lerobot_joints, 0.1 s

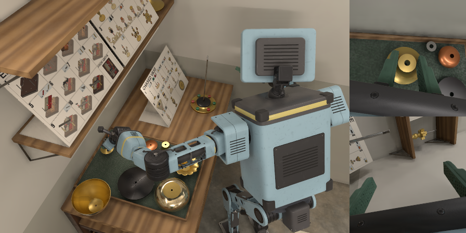R joints 63 26 -33 138 18 -34 -60, 477 -34 341, 62 70 34, -23 -25 94, 110. L joints 97 107 -85 94 66 -41 47, 383 768 72, 46 44 -78, 69 -72 0, 30. Torso joints 366. Base. Camera -591 700 1274, 64 -21 -74, -32 -95 -1
{"right_j1.pos": 63.0, "right_j2.pos": 25.6, "right_j3.pos": -32.6, "right_j4.pos": 138.1, "right_j5.pos": 17.8, "right_j6.pos": -34.4, "right_j7.pos": -59.6, "right_grip.pos": 100, "left_j1.pos": 96.8, "left_j2.pos": 106.9, "left_j3.pos": -85.4, "left_j4.pos": 93.9, "left_j5.pos": 66.4, "left_j6.pos": -40.7, "left_j7.pos": 47.1, "left_grip.pos": 27, "t1.pos": 365.9, "forward.pos": 0.0, "left.pos": 0.0, "turn_left.pos": 0.0}

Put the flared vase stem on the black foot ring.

{"right_j1.pos": 62.6, "right_j2.pos": 25.7, "right_j3.pos": -32.7, "right_j4.pos": 138.0, "right_j5.pos": 17.7, "right_j6.pos": -34.1, "right_j7.pos": -59.7, "right_grip.pos": 100, "left_j1.pos": 100.4, "left_j2.pos": 108.2, "left_j3.pos": -85.6, "left_j4.pos": 96.1, "left_j5.pos": 66.4, "left_j6.pos": -44.1, "left_j7.pos": 46.2, "left_grip.pos": 0, "t1.pos": 367.6, "forward.pos": 0.0, "left.pos": 0.0, "turn_left.pos": 0.0}
